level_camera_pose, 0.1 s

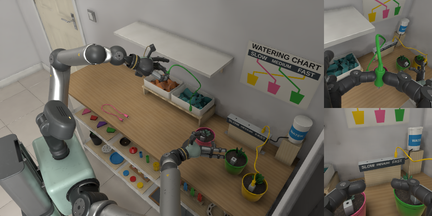R 195 897 762, 82 3 57, 57 0 -82, 37, tips 0 -28 129, 23 103 129, 0 27 130, -23 103 129. L 6 625 895, 84 51 17, 20 0 -98, 7, tips 0 15 129, 23 -77 145, 0 -10 131, -23 -78 145. Base. Camera 1107, -2 68 74, 100 3 0
R549724441582503557557500418037t500500500i500500500m500500500r500500500 L502656474584551517520500402007t500500500i500500500m500500500r500500500 B500500500

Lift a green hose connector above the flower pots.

R549724441582503557557500418036t500499501 L501656474584551517520500402000t500490495m500517488
